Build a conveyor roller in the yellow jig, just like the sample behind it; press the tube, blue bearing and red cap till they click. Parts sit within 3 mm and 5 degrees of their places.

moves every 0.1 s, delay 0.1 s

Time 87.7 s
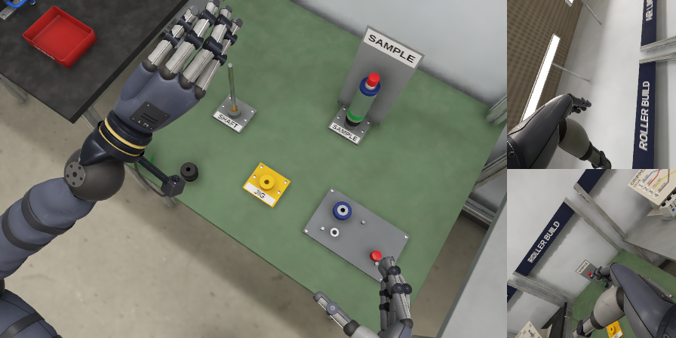C571 R536649260457510590590513542096t515488623i521606624m504606625r487607622l472604602e602638170 L482603332532497595441578522096t515512623i521394624m504394625r487393622l472396602e389660257

L503533542461491480500e523501522
Re500499500 L507537532462492484500e522495520
L510537522464492488500e521491517
L512539514463491491500e522487516
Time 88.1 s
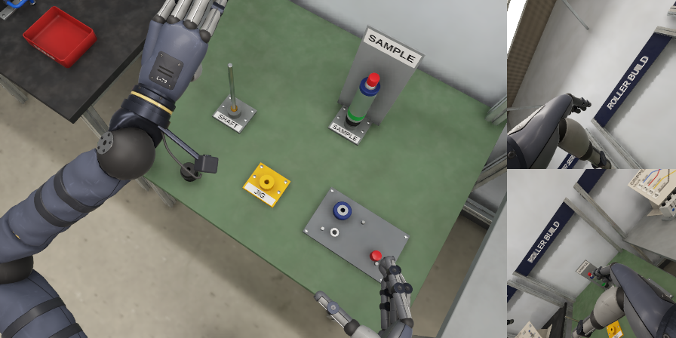C571 R536649260457510590590513542096t515488623i521606624m504606625r487607622l472604602e602637170 L483618348527540588465589470096t515512623i521394624m504394625r487393622l472396602e398661267

L512538506465492495500e520484513
L507535500469491499500e516482509
L502531495472491501500e514482507
L498528491475491502500e511485505
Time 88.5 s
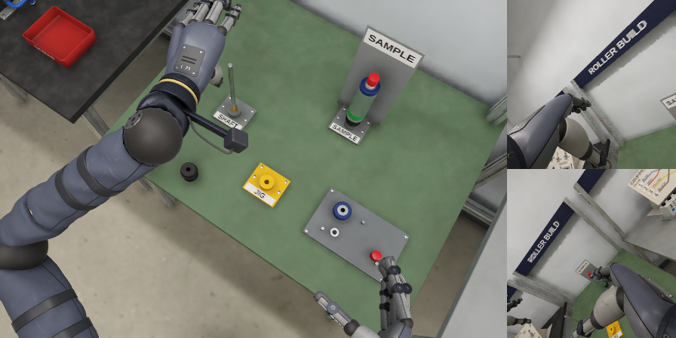C571 R536649260457510590590513542096t515488623i521606624m504606625r487607622l472604602e602637170 L487637349519580557478560423096t515512623i521394624m504394625r487393622l472396602e407653273

L495524488477491503500e509485503
L494519487479492504500e507484501
L493515486482492505500e506484500
L493512486485493505500e506486500
